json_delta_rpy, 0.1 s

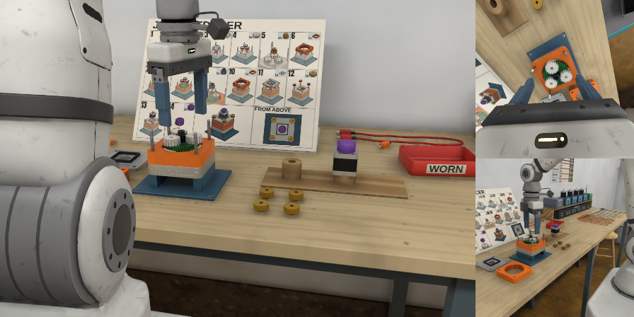R 500 43 132, 0 0 -100, -93 37 0, 83. Base. Camera -222 -220 334, 91 21 -35, 22 -97 -1

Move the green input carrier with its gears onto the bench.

{"arm": {"position": {"x": 0.4, "y": -0.3, "z": -0.5}, "rotation": {"roll": 0.0, "pitch": 0.0, "yaw": 3.9}, "grip": 0.71}}
